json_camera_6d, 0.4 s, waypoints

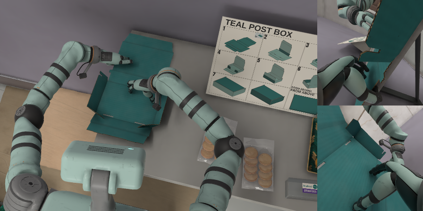R -60 -35 1570, -1 42 91, -88 -44 20, 80, tips 12 -7 104, 17 82 105, 3 89 104. L -127 -157 1642, 46 11 88, -89 2 46, 26, tips 13 -13 91, 13 -65 92, 5 -36 62. Base. Camera 1413, 0 -43 -90
{"right": {"position": [-0.060, -0.035, 1.570], "rotation": [-0.484, 0.794, -0.369, -0.875, -0.442, 0.197], "gripper": 0.080, "thumb": [0.012, -0.007, 0.104], "index": [0.017, 0.082, 0.105], "middle": [0.003, 0.089, 0.104]}, "left": {"position": [-0.127, -0.157, 1.642], "rotation": [-0.035, 0.994, -0.105, -0.886, 0.017, 0.463], "gripper": 0.026, "thumb": [0.013, -0.013, 0.091], "index": [0.013, -0.065, 0.092], "middle": [0.005, -0.036, 0.062]}, "base": [0.000, 0.000, 0.000]}

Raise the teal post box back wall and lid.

{"right": {"position": [-0.058, -0.028, 1.581], "rotation": [-0.485, 0.791, -0.374, -0.875, -0.435, 0.213], "gripper": 0.064, "thumb": [0.016, -0.001, 0.105], "index": [0.018, 0.083, 0.105], "middle": [0.004, 0.071, 0.105]}, "left": {"position": [-0.125, -0.159, 1.614], "rotation": [-0.109, 0.994, -0.006, -0.858, -0.091, 0.505], "gripper": 0.025, "thumb": [0.013, -0.013, 0.091], "index": [0.013, -0.065, 0.091], "middle": [0.005, -0.036, 0.063]}, "base": [0.000, 0.000, 0.000]}
